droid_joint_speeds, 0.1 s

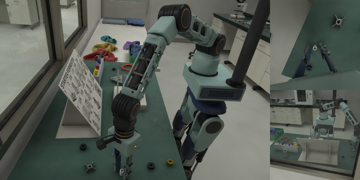R joints -40 62 13 73 -16 47 12, 434 452 25, 0 0 -100, 71 -70 0, 34. Torso joints 458. Base. Camera 451 933 642, -7 -86 -50, -100 4 8

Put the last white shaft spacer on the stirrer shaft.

[-0.01, 0.00, 0.00, 0.01, 0.00, -0.01, 0.00, 1.00, 0.000, 0.000, 0.000, 0.00]
